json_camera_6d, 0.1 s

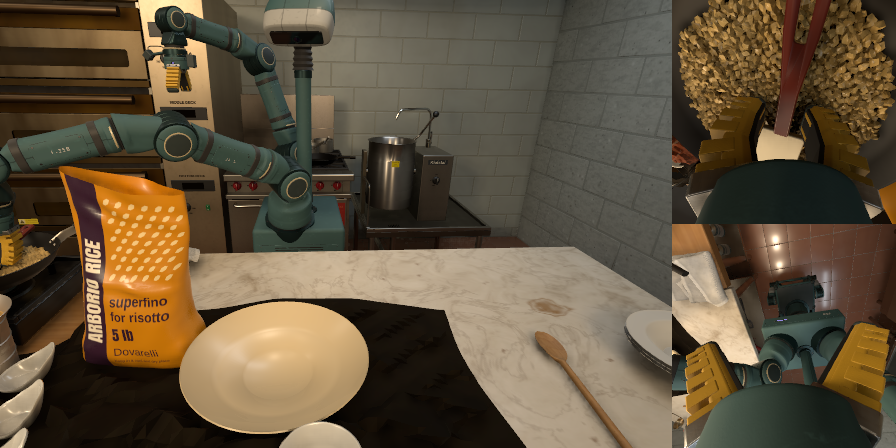R -483 -410 1150, -2 93 36, -8 -36 93, 87. L -711 68 769, -23 92 30, 95 15 27, 37. Camera 490, 2 -93 -36
{"right": {"position": [-0.483, -0.410, 1.150], "rotation": [-0.997, 0.013, -0.079, -0.078, -0.362, 0.929], "gripper": 0.087}, "left": {"position": [-0.711, 0.068, 0.769], "rotation": [-0.200, -0.352, 0.914, 0.952, 0.153, 0.267], "gripper": 0.037}}

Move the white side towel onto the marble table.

{"right": {"position": [-0.483, -0.410, 1.150], "rotation": [-0.997, 0.013, -0.079, -0.078, -0.362, 0.929], "gripper": 0.087}, "left": {"position": [-0.708, 0.057, 0.766], "rotation": [-0.200, -0.353, 0.914, 0.951, 0.153, 0.267], "gripper": 0.035}}
